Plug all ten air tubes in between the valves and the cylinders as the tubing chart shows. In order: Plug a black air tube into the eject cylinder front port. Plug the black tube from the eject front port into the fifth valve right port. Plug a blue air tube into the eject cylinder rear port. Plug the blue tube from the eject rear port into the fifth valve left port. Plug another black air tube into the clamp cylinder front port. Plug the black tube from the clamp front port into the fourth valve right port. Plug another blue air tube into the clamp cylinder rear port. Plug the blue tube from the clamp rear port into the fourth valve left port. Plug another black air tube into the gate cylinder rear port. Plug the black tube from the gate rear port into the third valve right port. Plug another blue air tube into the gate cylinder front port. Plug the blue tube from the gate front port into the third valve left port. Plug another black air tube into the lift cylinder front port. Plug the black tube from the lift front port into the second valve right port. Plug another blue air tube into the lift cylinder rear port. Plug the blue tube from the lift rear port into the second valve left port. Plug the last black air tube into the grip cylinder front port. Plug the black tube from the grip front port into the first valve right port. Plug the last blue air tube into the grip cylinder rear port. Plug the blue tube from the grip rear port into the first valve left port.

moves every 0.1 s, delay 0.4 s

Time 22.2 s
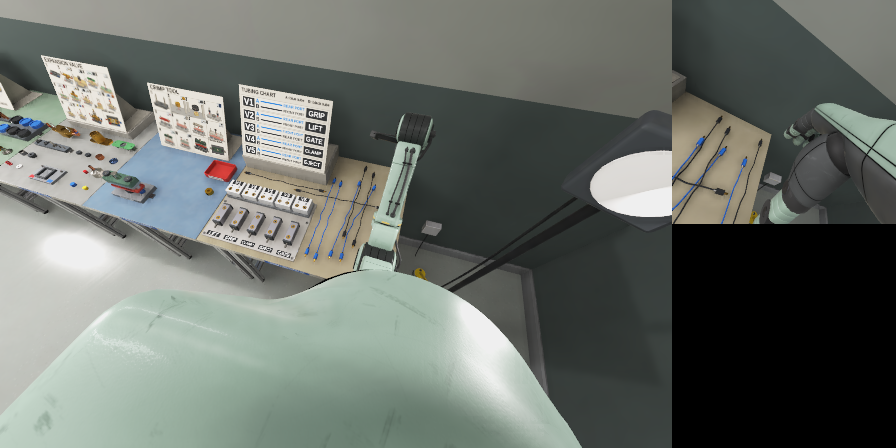C560 R558644395500600500548500588115t519487648i527625649m505626650r484626645e526641303 E528560

hold
E490496
E465486
E434474
E412465
E408464
E426471
E456483
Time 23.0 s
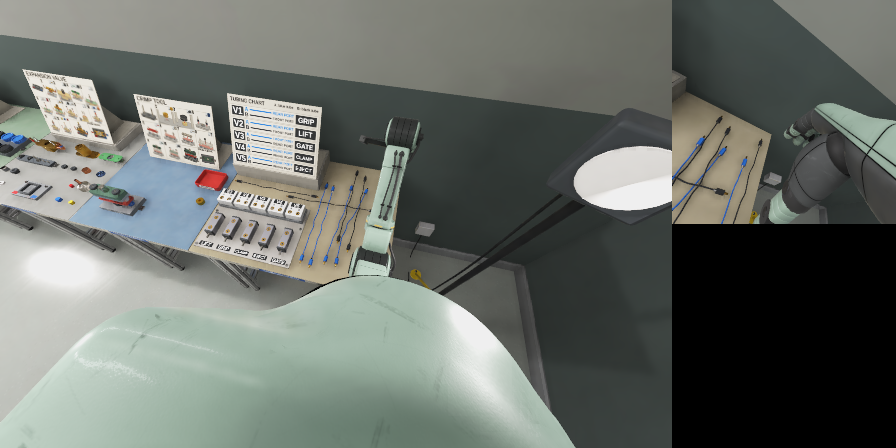C558 R545645398500600500540500591115t519487648i527625649m505626650r484626645e521642304 E523558

hold
hold
hold
hold
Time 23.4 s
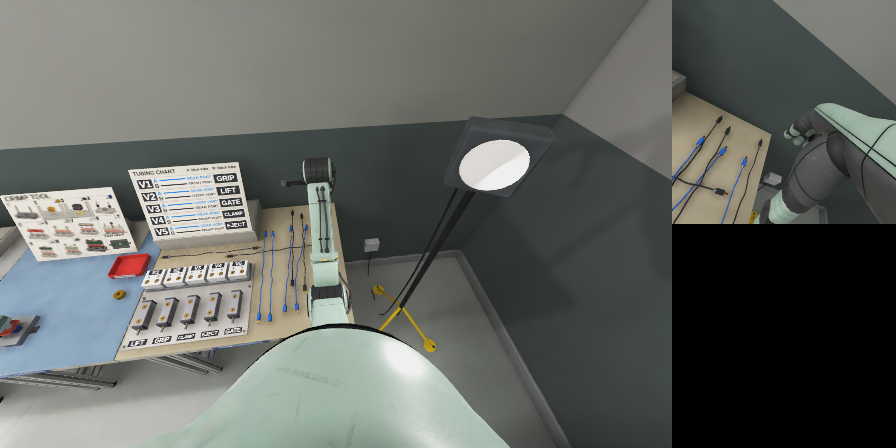C549 R483647401500600500505500600115t519487648i527625649m505626650r484626645e494645304 E502550

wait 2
R503501495501500500500
R507503489503499500500
R514505480504499501500
R520507471505499501500
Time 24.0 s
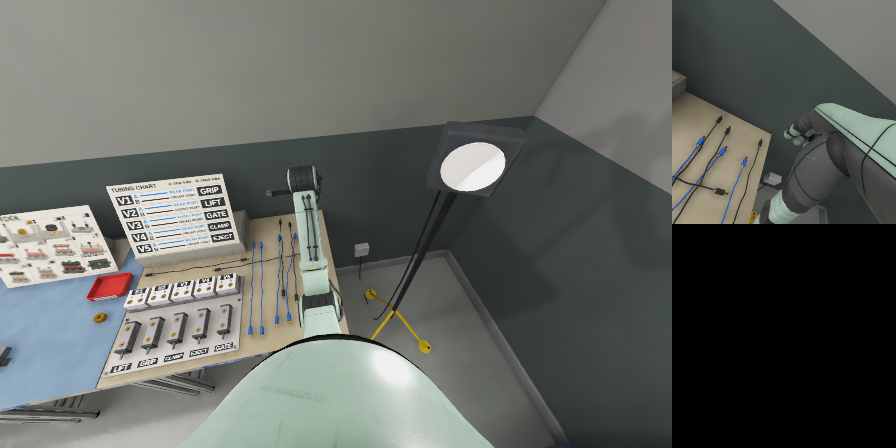C549 R476648400500600500501500600115t519487648i527625649m505626650r484626645e491645304 E500549

R525510464506499500500
R528511460506499500500
R529512459505500500500
R529512459504501500500
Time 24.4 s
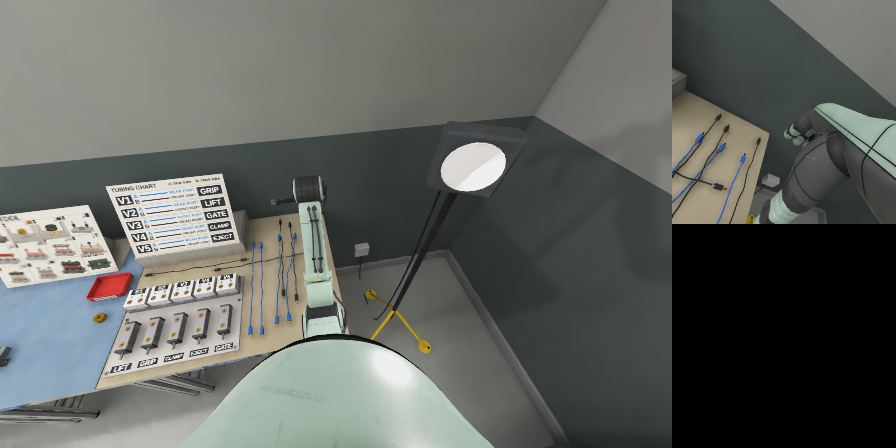C549 R480649393499600505500495600115t519487648i527625649m505626650r484626645e493649298 E500549

R527511462502501500500
R523510468501501499500
R516507478501501499500
R509504487
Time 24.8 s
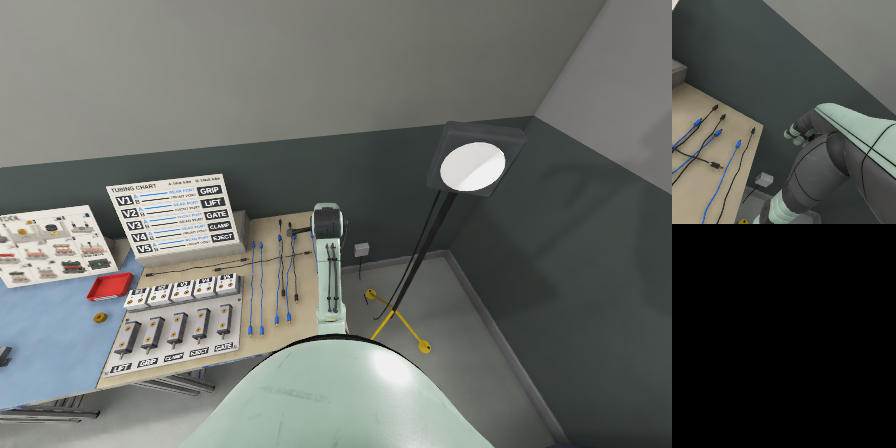C549 R492654376499599515499485599115t519487648i527625649m505626650r484626645e499660278 E500549

R504502495
hold
hold
R500500500
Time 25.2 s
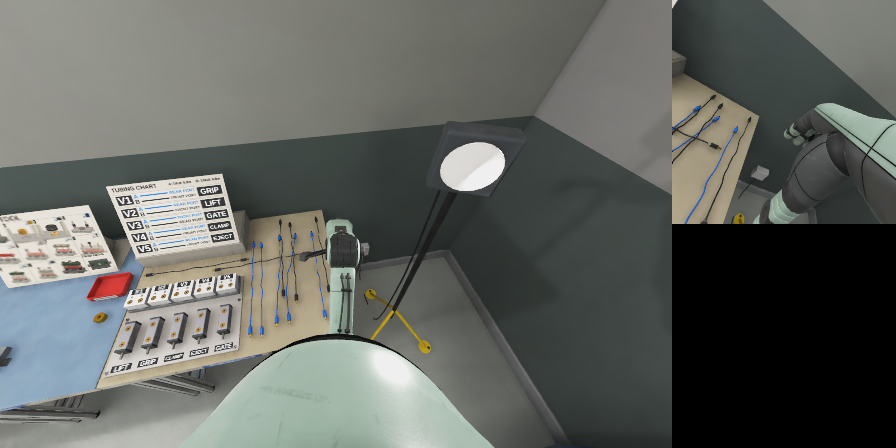C549 R501657364500598518500482598115t519487648i527625649m505626650r484626645e502664261 E500549

hold
B500500502
R500500500 B500500507
B501500513
B501500518
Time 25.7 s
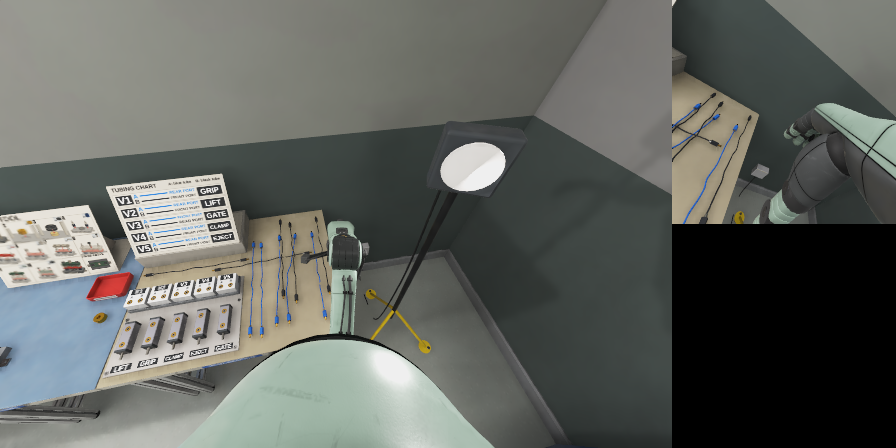C549 R501658363500598518501482598115t519487648i527625649m505626650r484626645e502664260 E500549

B501500522
R499500500 B501500526
B501500531
B501500536
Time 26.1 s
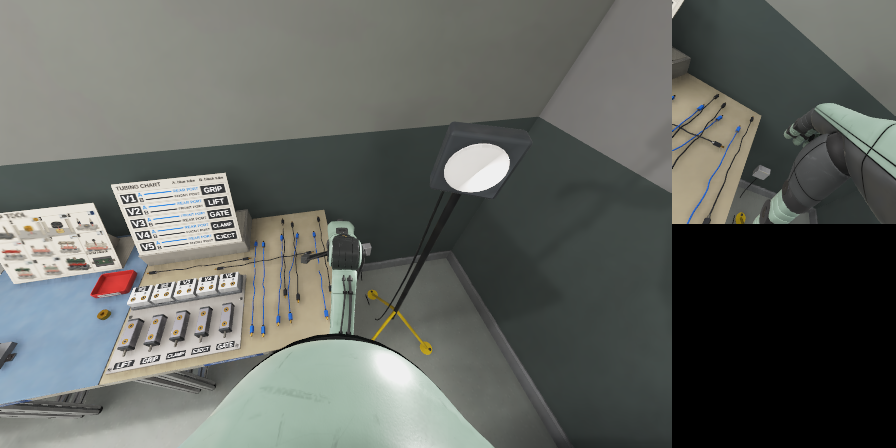C549 R501658363500598518501482598115t519487648i527625649m505626650r484626645e502664260 E500549

B502500540
B502500543
B502500547
B502500551
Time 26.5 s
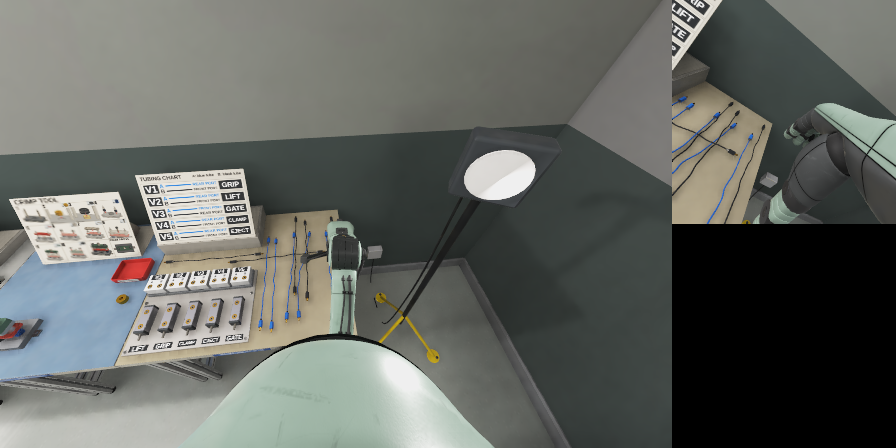C549 R501658363500598518501482598115t519487648i527625649m505626650r484626645e502664260 E500549

B502500554
R499500500 B502500557
B502500560
B503500563
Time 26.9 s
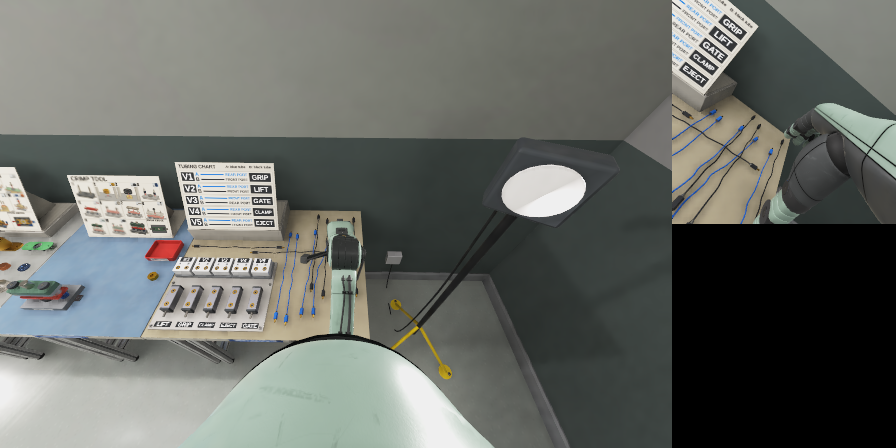C549 R501658363500598517501483598115t519487648i527625649m505626650r484626645e502664260 E500549

B503500564
B503500566
B503500567
B503500568
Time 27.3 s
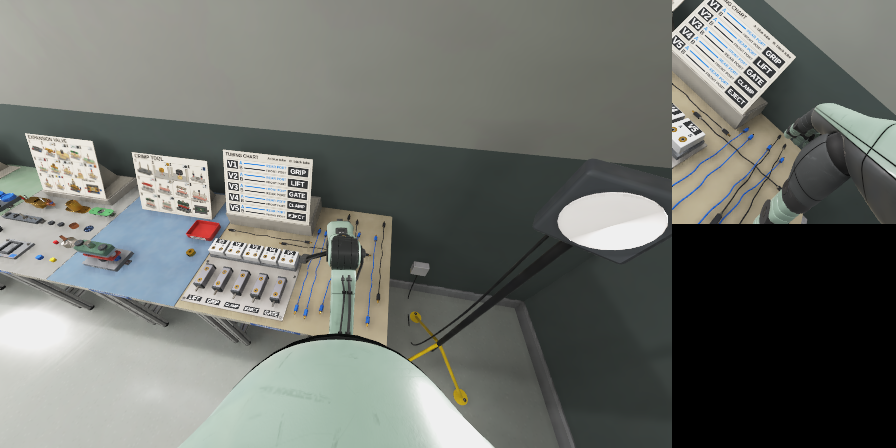C549 R501658363500598518501482598115t519487648i527625649m505626650r484626645e502664260 E500549

B502500569
B502500570
B503500570
B503500569
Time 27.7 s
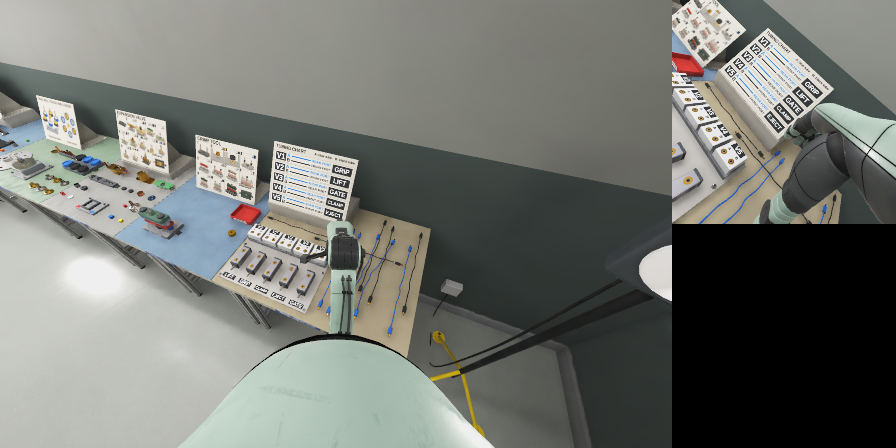C549 R501658363500598517501483598115t519487648i527625649m505626650r484626645e502664260 E500549

B503500568
B503500567
B503500566
B503500564
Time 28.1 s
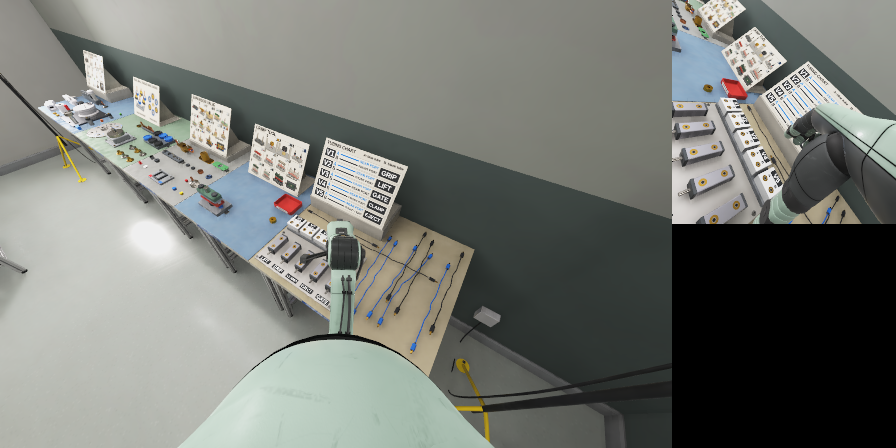C549 R501658363500598518501482598115t519487648i527625649m505626650r484626645e502664260 E500549

B503500561
B502500559
B502500557
B502500554
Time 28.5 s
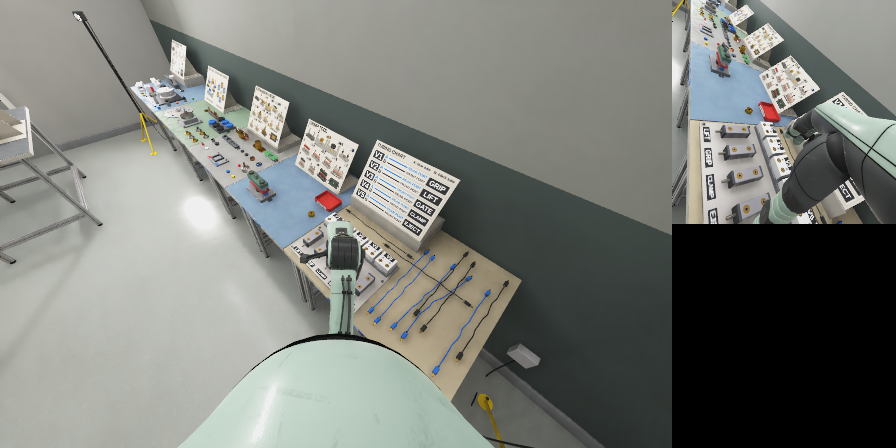C549 R501658363500598517501483598115t519487648i527625649m505626650r484626645e502664260 E500549

B502500550
B502500546
B502500543
B502500539
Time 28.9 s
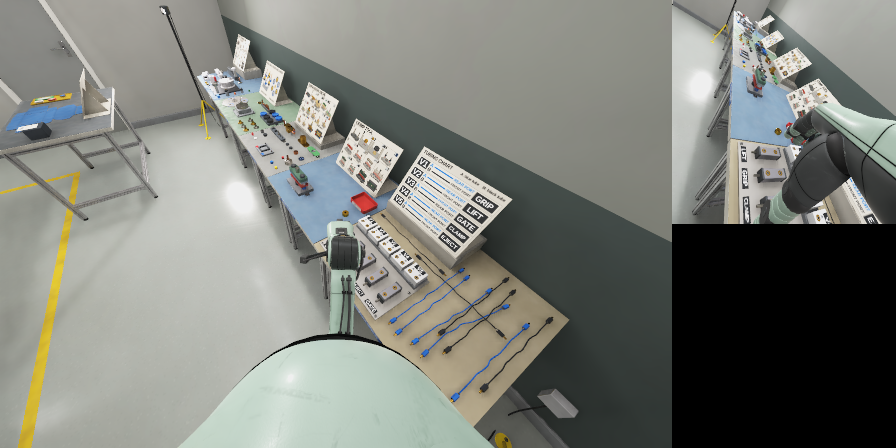C549 R501658363500598517501483598115t519487648i527625649m505626650r484626645e502664260 E500549

B502500535
B501500530
R501500500 B501500526
B501500521
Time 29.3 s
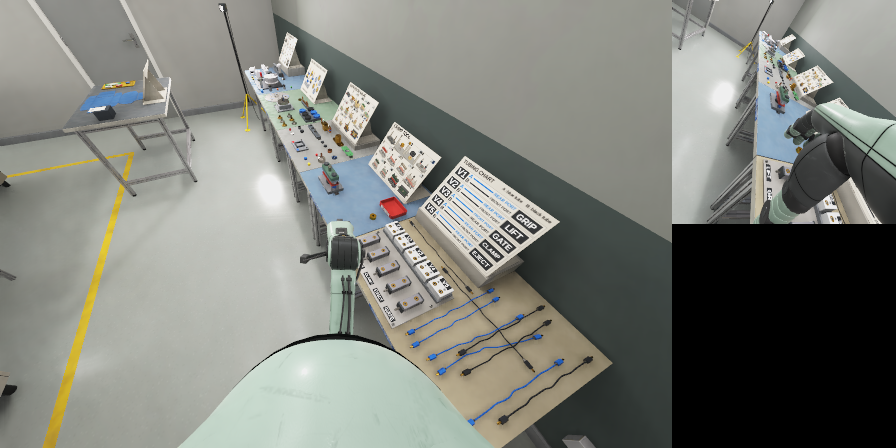C549 R501658363500598517501483598115t519487648i527625649m505626650r484626645e502664260 E500549

B501500516
R501500500 B500500511
B500500506
B502500502
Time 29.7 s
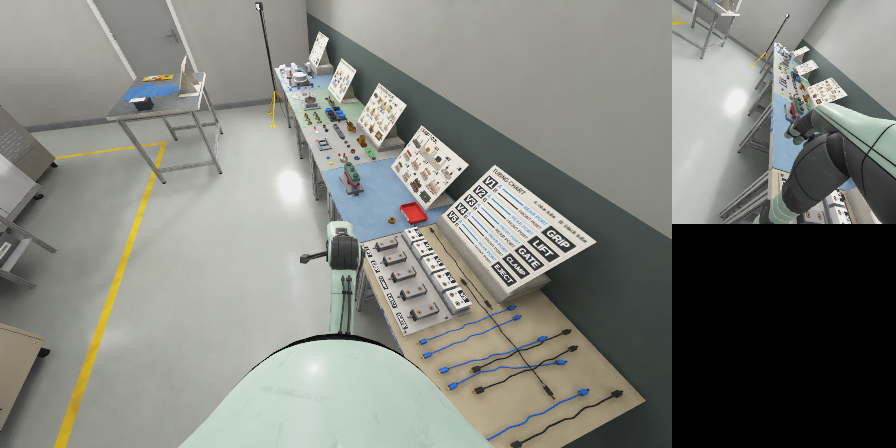C549 R501658363500598518501482598115t519487648i527625649m505626650r484626645e502664260 E500549

B510500500
B523500500
B535500500
B544500501
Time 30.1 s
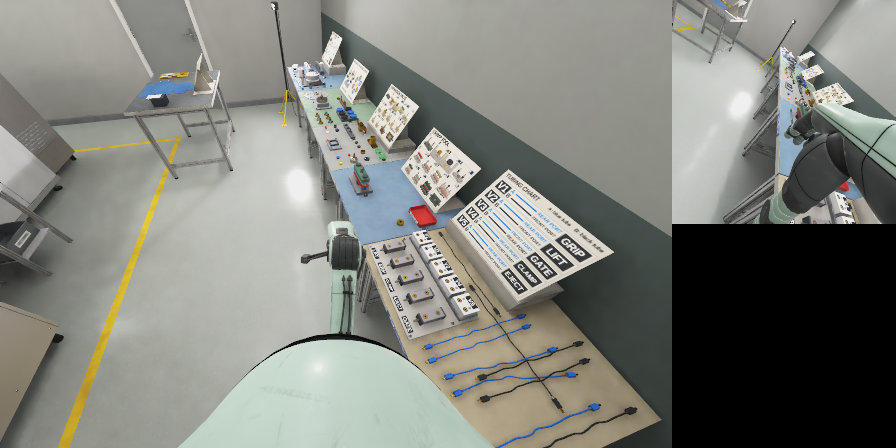C549 R502658363500598518501482598115t519487648i527625649m505626650r484626645e502664260 E500549

B550500501
B552500501
B549500500
B544500500
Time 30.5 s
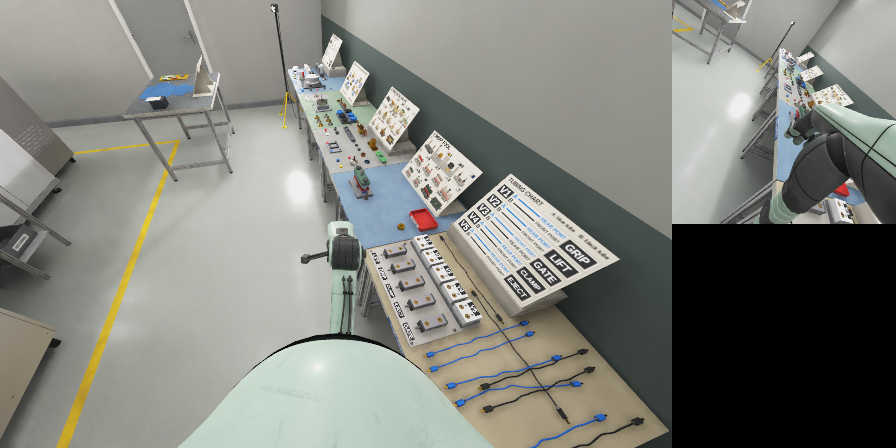C548 R502657363500598518501482598115t519487648i527625649m505626650r484626645e502664261 E500549

B536500500
B524500501
B511500500
B503500497
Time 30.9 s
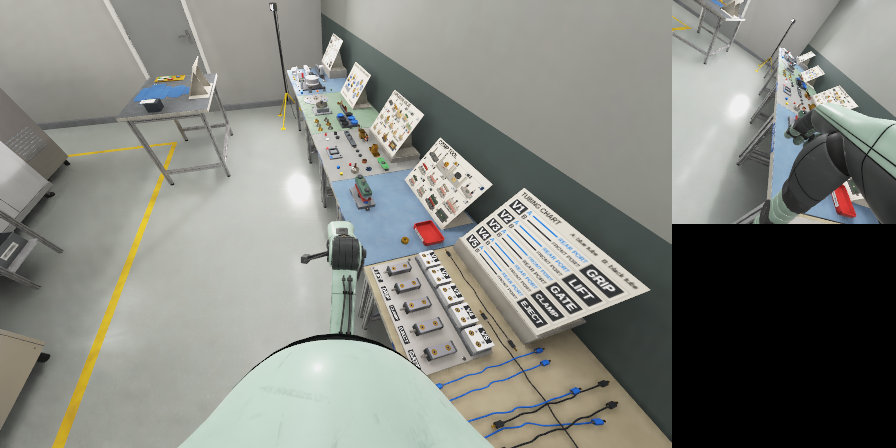C549 R502658363500598517501483598115t519487648i527625649m505626650r484626645e502664259 E500549

B500500492
B500500487
B500500481
B501500476
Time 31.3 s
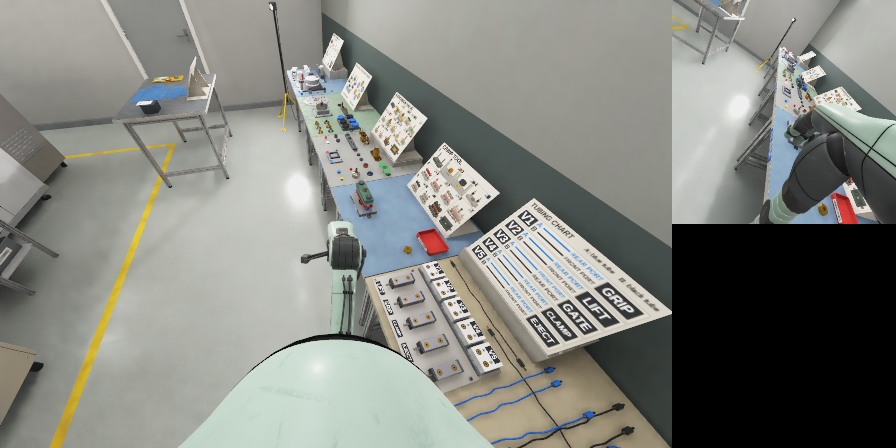C549 R502658362500599517501483599115t519487648i527625649m505626650r484626645e502664258 E500549

B501500471
R501499499 B501500466
B502500461
B502500457
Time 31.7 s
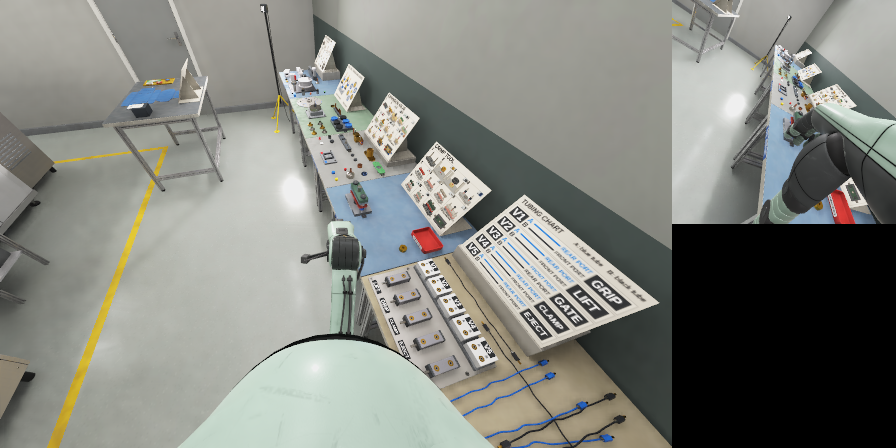C549 R502658363500598518501482598115t519487648i527625649m505626650r484626645e502664259 E500549

B502500453
R500500500500501500500 B502500448
B503500445
B503500442
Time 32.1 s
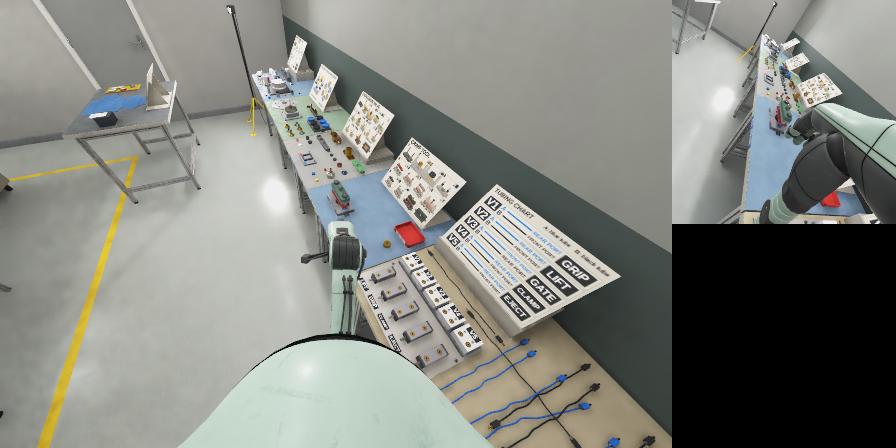C548 R502658363500598518501482598115t519487648i527625649m505626650r484626645e502664260 E500549

R501500500 B503500439
B503500437
B503500435
B503500433
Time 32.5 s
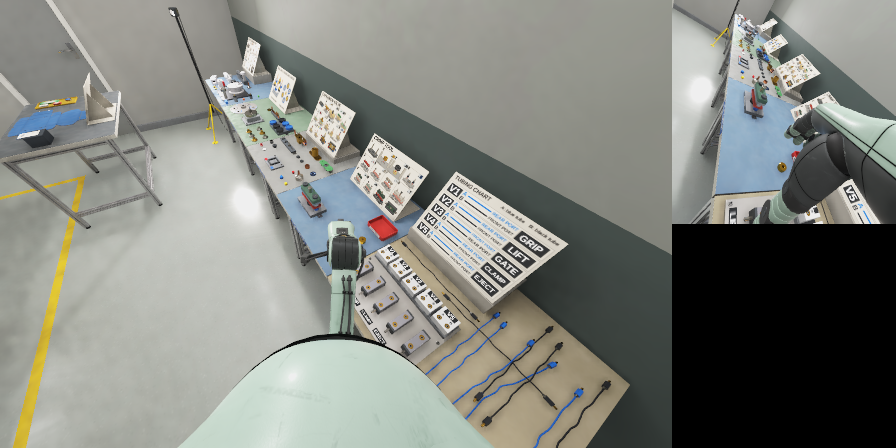C549 R502658363500598518501482598115t519487648i527625649m505626650r484626645e502664260 E500549

B503500432
B503500431
B503500431
B503500432
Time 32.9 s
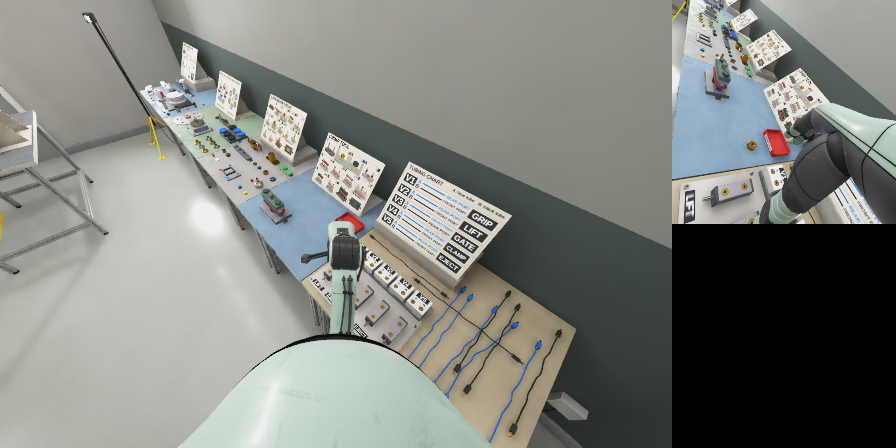C549 R502658363500598517501483598115t519487648i527625649m505626650r484626645e502664260 E500549

B503500433
R500500500 B503500434
B503500435
B503500437
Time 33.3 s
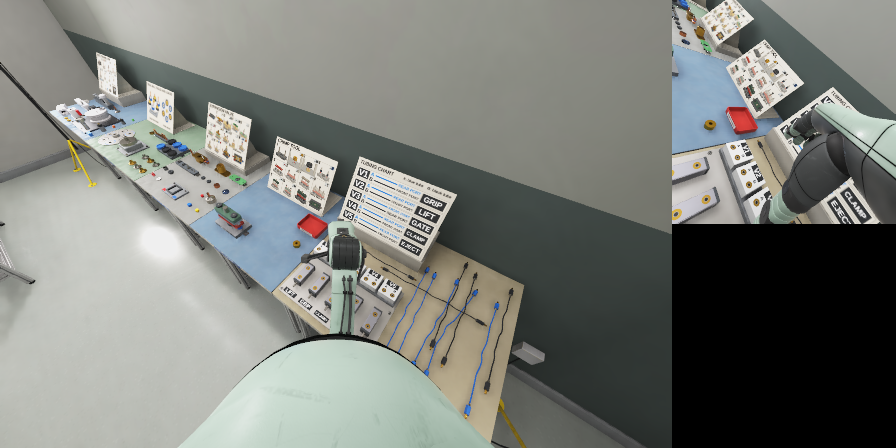C549 R502658363500598517501483598115t519487648i527625649m505626650r484626645e502664260 E500549

B503500440
B503500443
B503500447
B502500450
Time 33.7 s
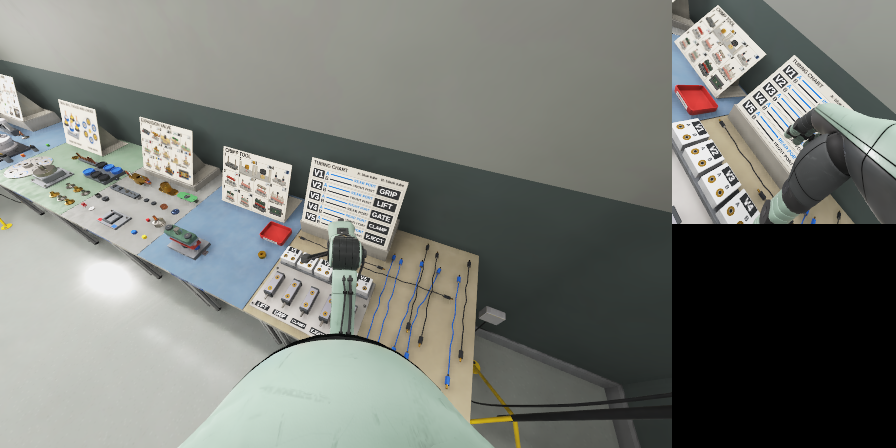C549 R502658363500598517501483598115t519487648i527625649m505626650r484626645e502664260 E500549

B502500454
B502500459
R499500500 B502500464
B501500468
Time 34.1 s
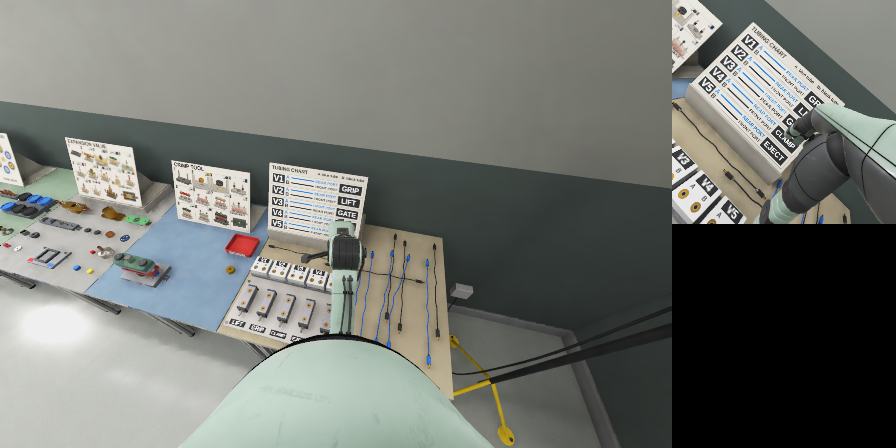C549 R502658363500598517501483598115t519487648i527625649m505626650r484626645e502664260 E500549

B501500473
B501500478
B501500484
R499500500 B501500490
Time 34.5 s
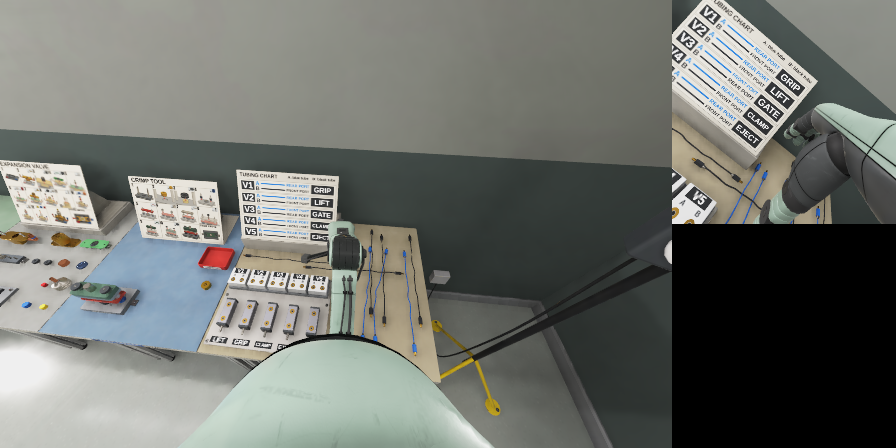C549 R502658363500598518501482598115t519487648i527625649m505626650r484626645e502664260 E500549

B500500495
hold
hold
hold
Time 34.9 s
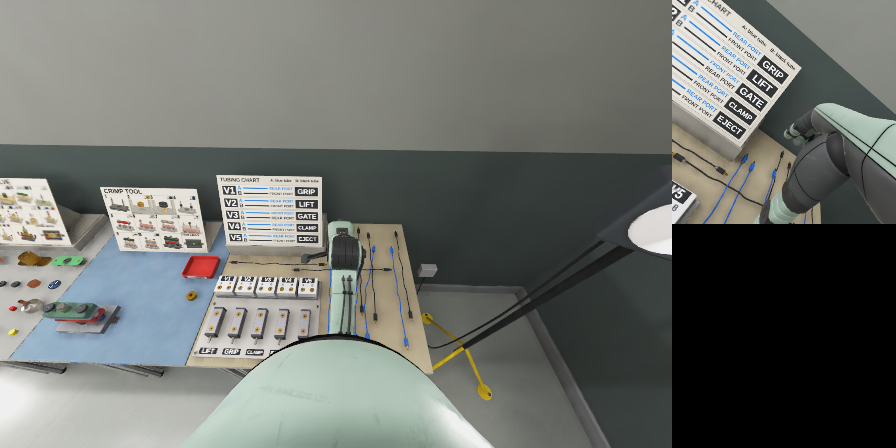C549 R502658363500598518501482598115t519487648i527625649m505626650r484626645e502664260 E500549

hold
hold
Ri499500500m500497500
Ri497500500m500477497r500485501
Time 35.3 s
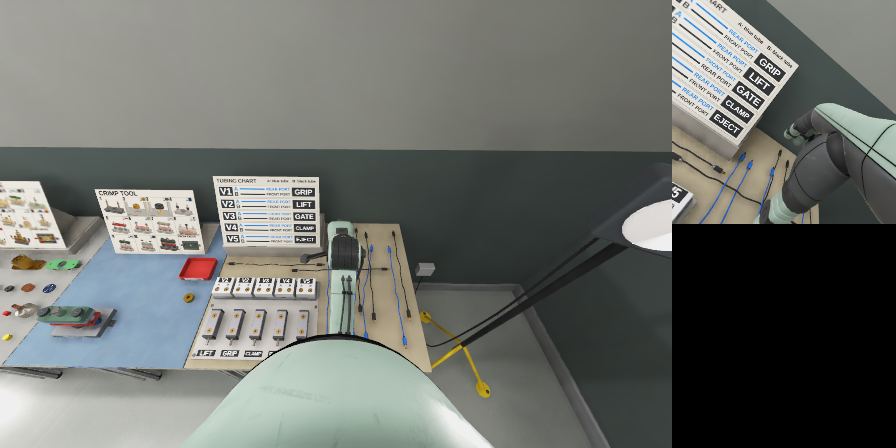C549 R502658363500598518501482598115t519487648i527625649m505626650r484626645e502664260 E500549

Ri495500500m501444479r500454492
Ri494500499m502434451r502428461
Rm502454446r503440441
Ri497502499m502482462r503470448
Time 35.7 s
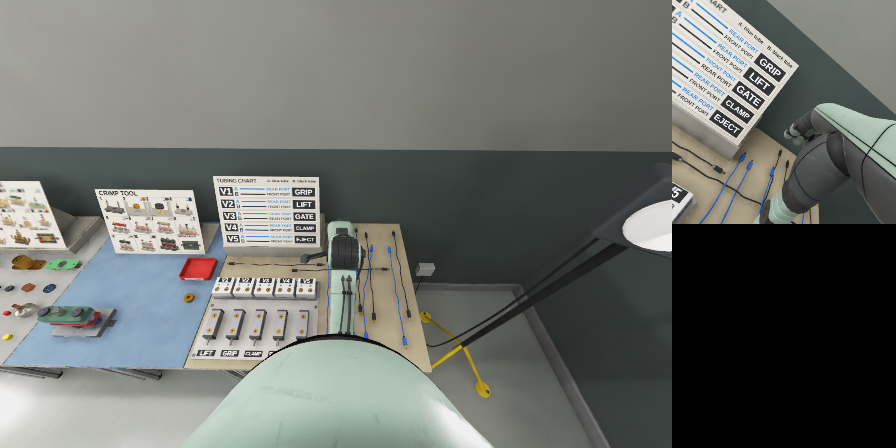C549 R502658363500598518501482598115t519487648i527625649m505625650r484626645e502664259 E500549

hold
Rm500499495r500499492
Rt500501500i500499500m500500498r500501495
R499501501500501501500t500504501i500494501r500501496
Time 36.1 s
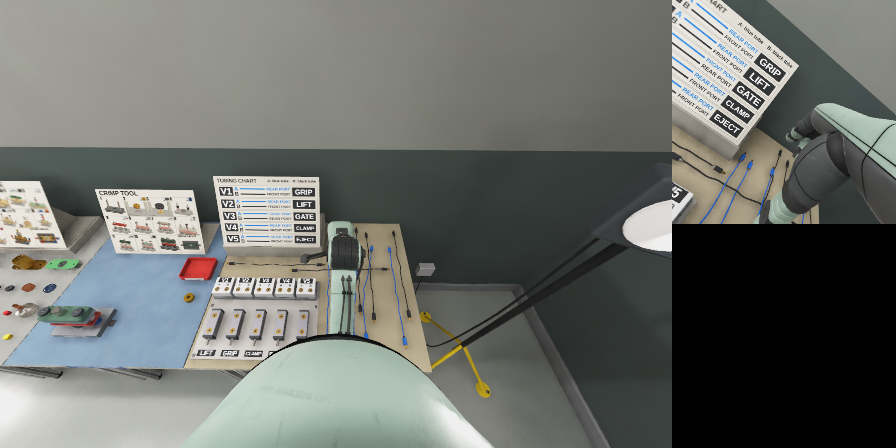C549 R502658363500598518501482598083t519487647i521621650m507556606r485554610e502664259 E500549

R498502502499503502500t500507501i500491501
R496505503498506503500t500509501i500490501
R494507505497509505500t500511500i500490500
R492509507497511507500t500511500i500490500
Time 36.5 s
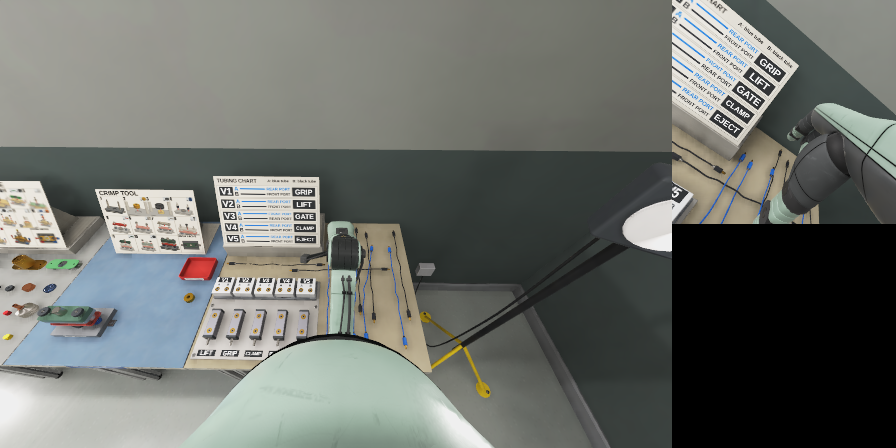C549 R502658363500598518501482598082t520487648i520624649m508553590r486548583e502664260 E500549

R491511509496513508500t500511500i500490500
R491512509496515508500t500510500i500490495
R490512508497516508500t500510495i500489489
R490512508497515507500t500511487i501490484
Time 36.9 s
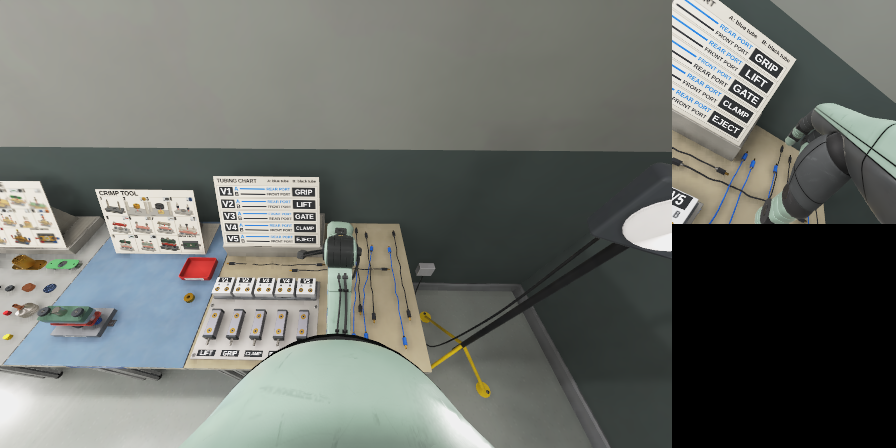C549 R500660364496599515511486598066t520497649i520612650m508553589r487549580e501664261 E500549

R490511509497515506500t501510484i502491485
R490512510498516506500i502491491
R490513509499516506500t502506491i502490497
R489513509499516506500t501507495i501490500
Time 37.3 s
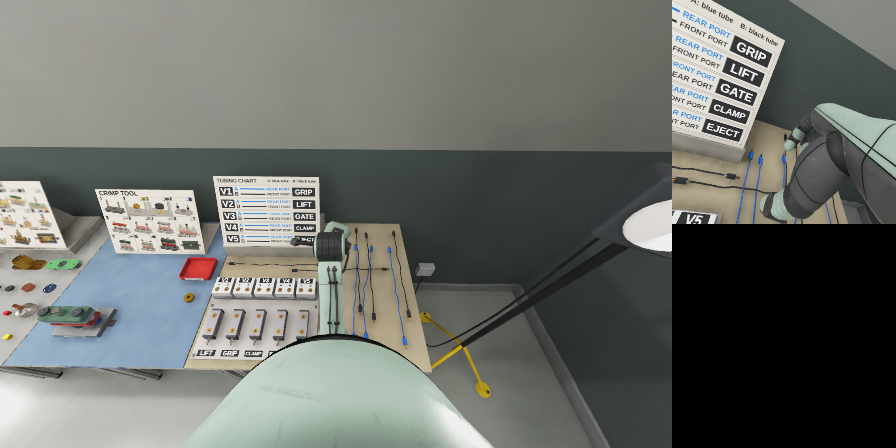C549 R495665368487598511534494594045t520511648i520597645m508553589r487549580e500664263 E500549

R489512509499517505500t501510497i501490500
R490512508499517504500t500509499i500495500
R490513507500517503500i501495500
R491514506500517503500t500506500i500496500
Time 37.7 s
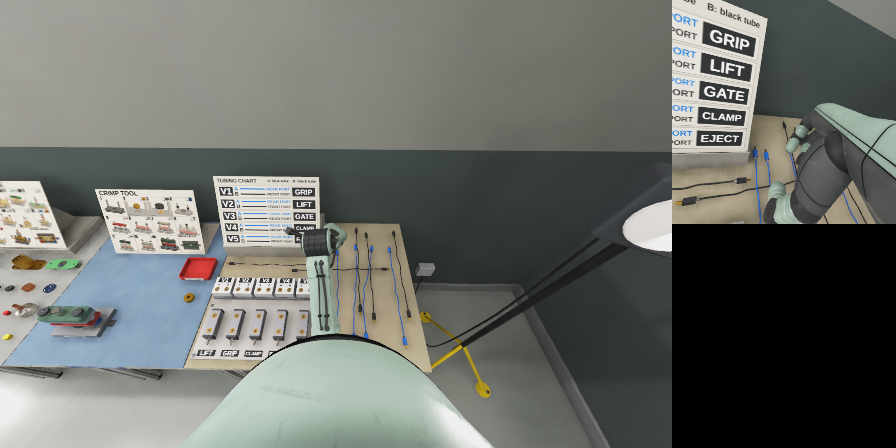C549 R491671372480597512556501583028t521522632i522585630m508553589r487549580e498663266 E500549

R494515505500517503500t500508500
R497517502501517502500t501500499i501496498r500500499
R498518500502517501500t500497500i500499500
R499519500502517500500t500499500
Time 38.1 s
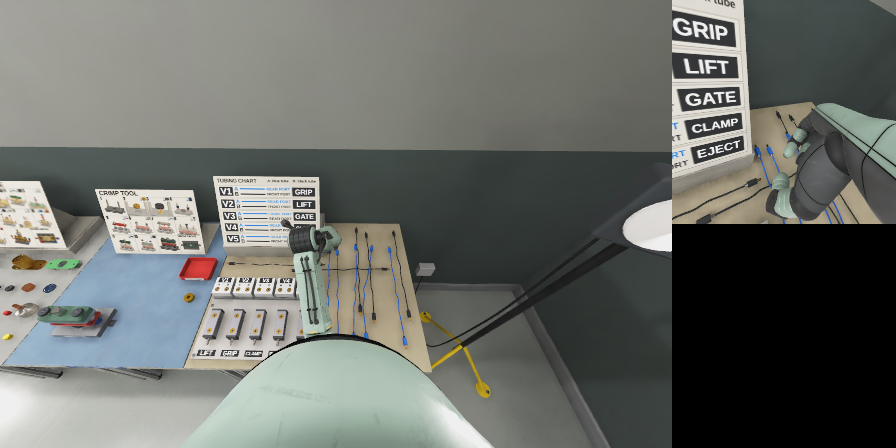C549 R486676376477596517576507565013t522532629i523576631m508553589r487549580e495662270 E500549

R499519500502517499500t500503501
R499519499502517498500t500505500r500500501
R499519499503517498500t500502499i500497499
R499521500503515497500t501509495i502490495m500500497r500500498
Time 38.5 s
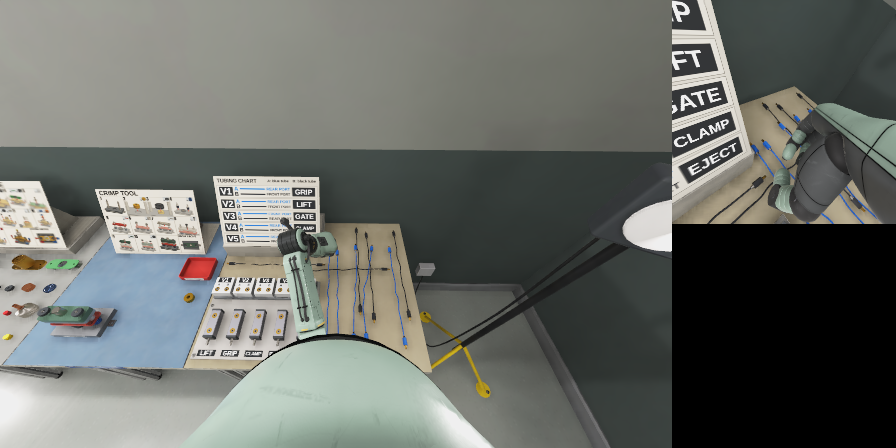C549 R484684378479595524590509543008t522535628i524572630m508553589r487549579e492661271 E500549

R499523500503514496500t500501500i500500499m500500501r500499500
R499525500503511497500t500500501i500503501m500500501
R500528500502507498500i499506503r500500501
R500529500501503499500t499499501
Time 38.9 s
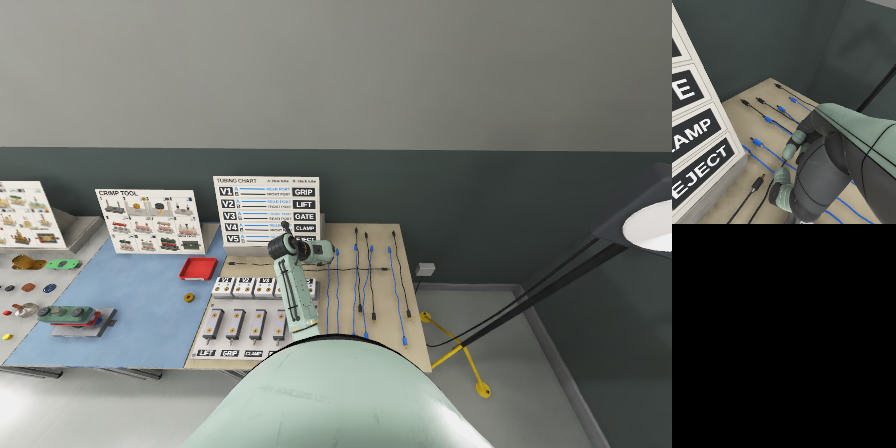C549 R484692378489594532598506518005t522539629i524572631m508553589r487549580e490661272 E500549

R500528500
R500522499
R500513499500500500500
R500506500
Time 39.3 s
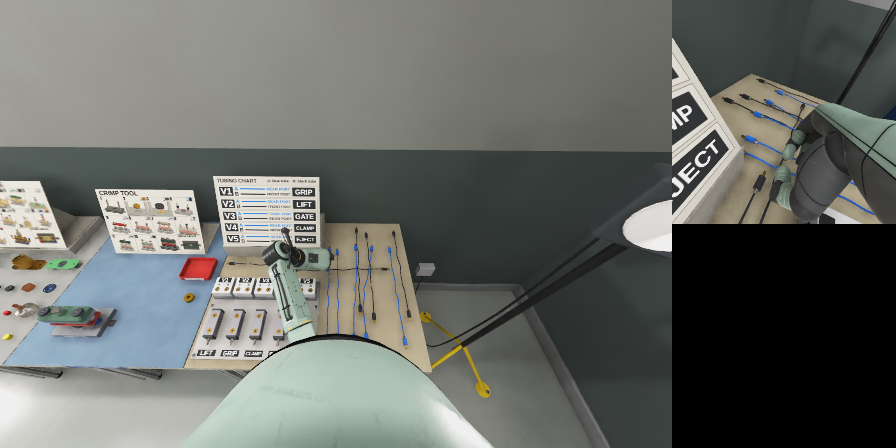C549 R484704378499593537600501501003t523540628i524572630m508553590r487548580e488660274 E500549

hold
hold
hold
hold
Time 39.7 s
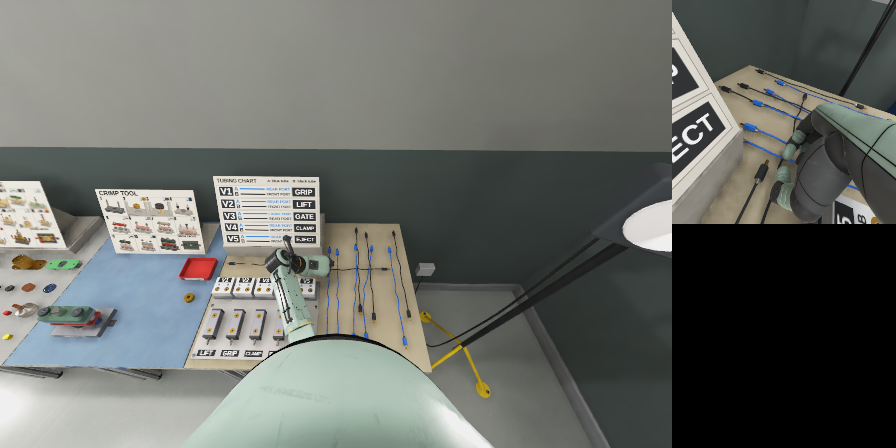C549 R484714378500593537600500500003t522540629i524572631m508553590r487548580e488660273 E500549

R498502505t500503500i500498500
R495504512t501503499i500498499
R493506519501501500500t501508497i501493497m500500497r500500497
R491508523t501500500i500499500m500499500r500500501
R491509522t501504498i501496498m500500499r500500499
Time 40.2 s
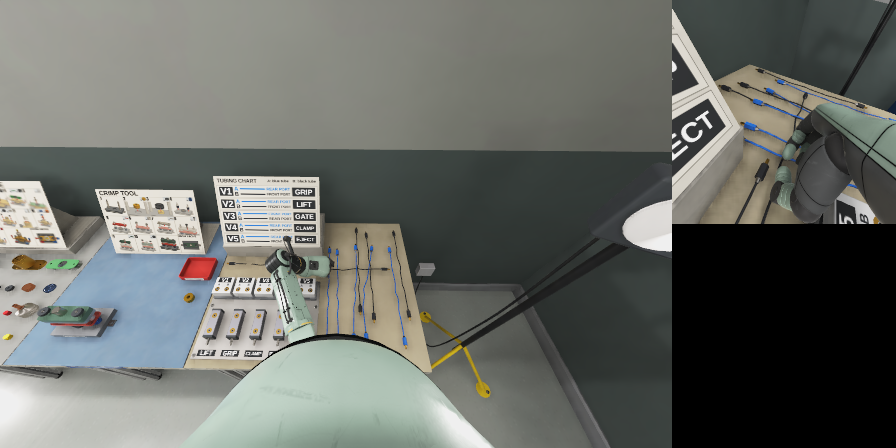C549 R484714378500593537600500500003t522540629i524572631m508553590r487548580e488660274 E500549

R493509518t500498502i500502502m500500502r500500502
R497510509t499499501
R499511502
R500510499
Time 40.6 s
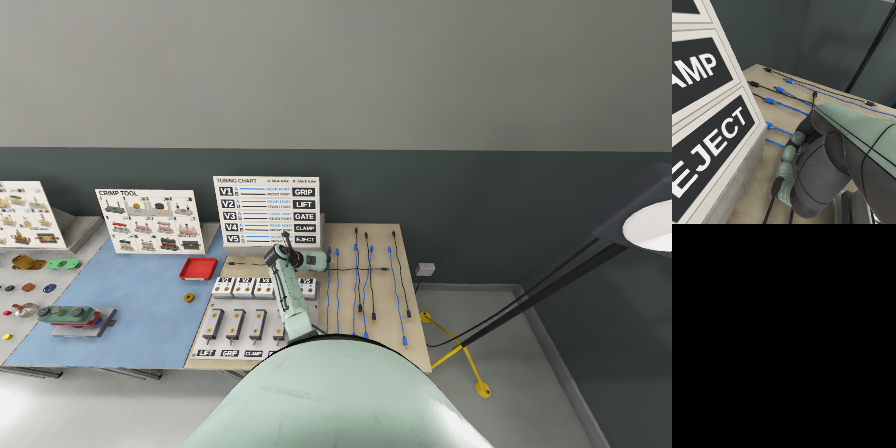C549 R481717387500592538600500499000t523545627i525568629m508552588r487548579e484657281 E500549

R500509497
R500506493
R500502489
R500500485
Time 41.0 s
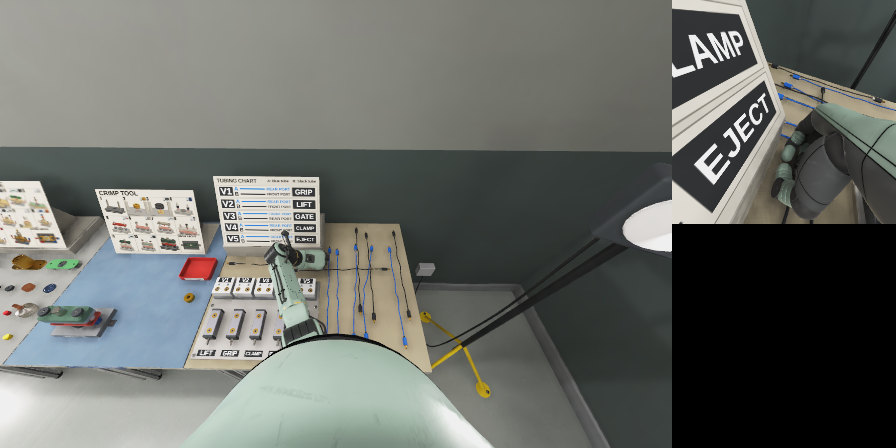C549 R479722391500592538600500499000t522544628i525569631m508552590r487548580e482653287 E500549

R500501483
R500500484
R500500485
R500498490
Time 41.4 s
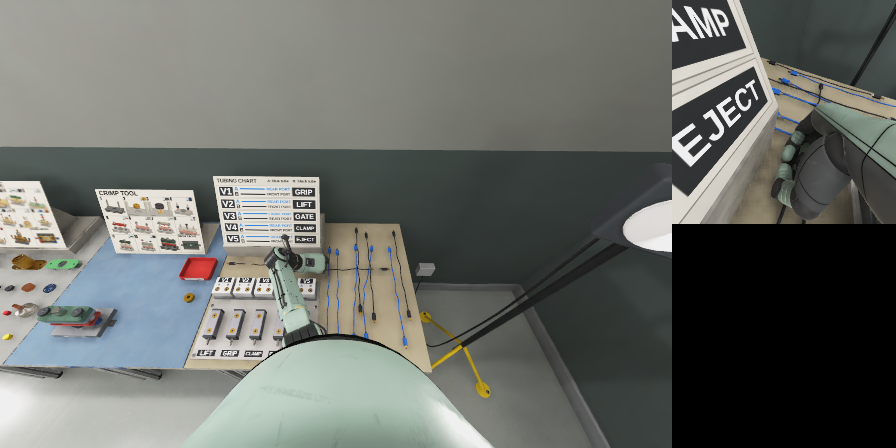C549 R479724387500592538600500500000t522544628i525569631m508552590r487548580e482655285 E500549

R500493495
R501486497
R502481495
R504478489
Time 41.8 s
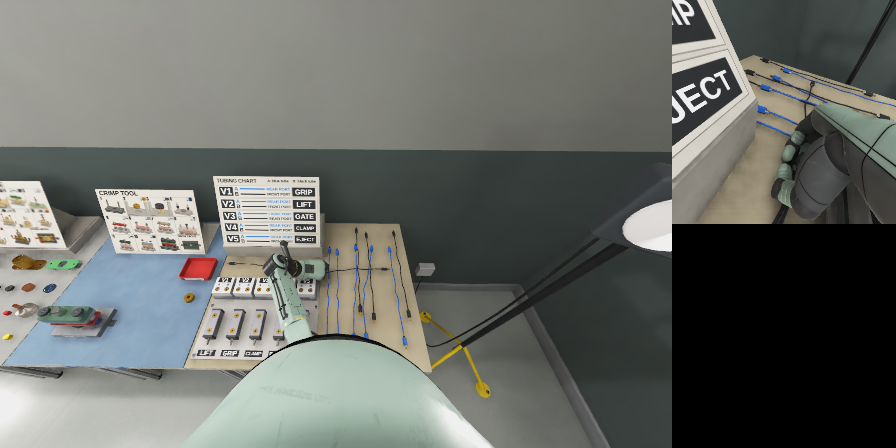C549 R479724380500592538600500500000t522544628i525569631m508552590r487548580e484658278 E500549

R507476481
R508477477
R508478476
R507482481
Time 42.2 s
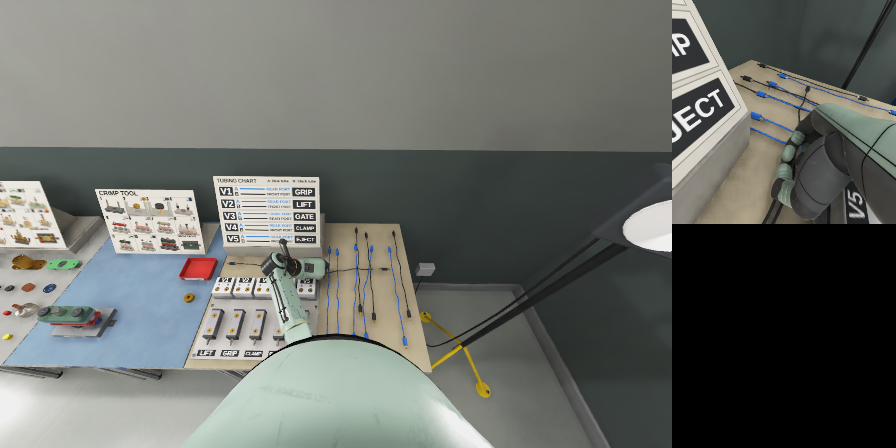C549 R480717378500592538600500500000t522544628i525569631m508552590r487548580e486659275 E500549

R505488487
R502494493
hold
hold
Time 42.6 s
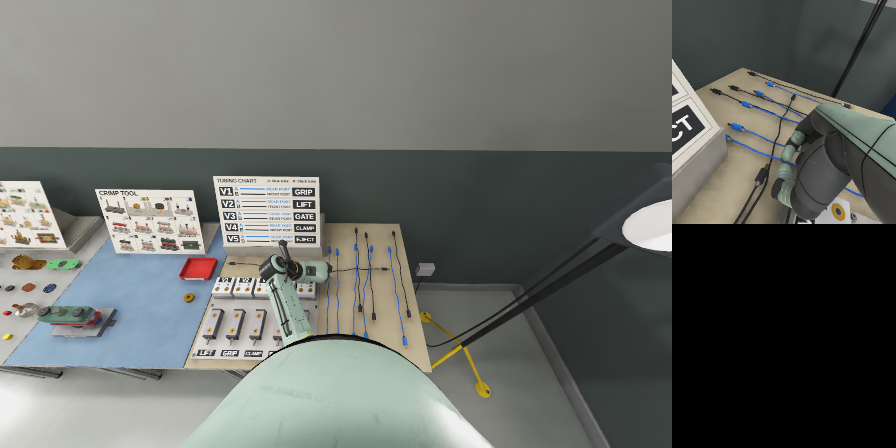C549 R483707368500592538600500500000t522544628i525569631m508552590r487548580e489662266 E500549

hold
R500499500498499500500t500498500i499501500
R500498500497497501500t500495500i499505500
R499496500495494502500t500491500i499508499
R499495500493491503500t500489501i499510500
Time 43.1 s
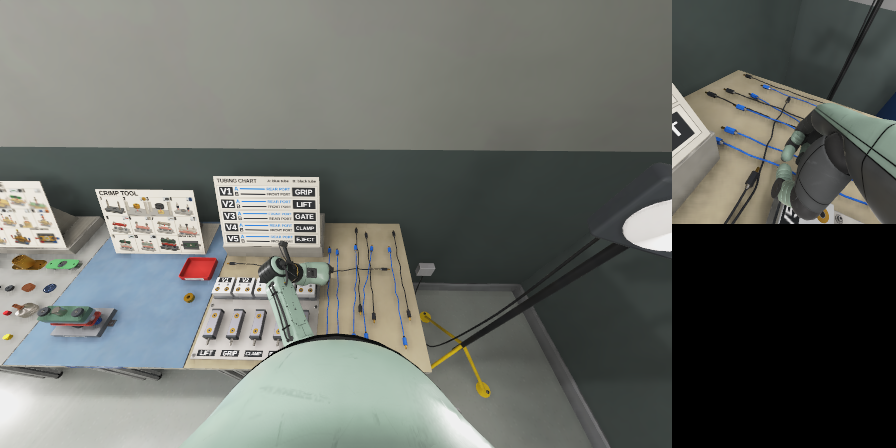C549 R484704365500592538600500500000t522544628i525569631m508552590r487548580e491663263 E500549

R499494501492488504500
R499494500491486504500t500496500i499504500
R499493500491485503500
R499493500492485503500
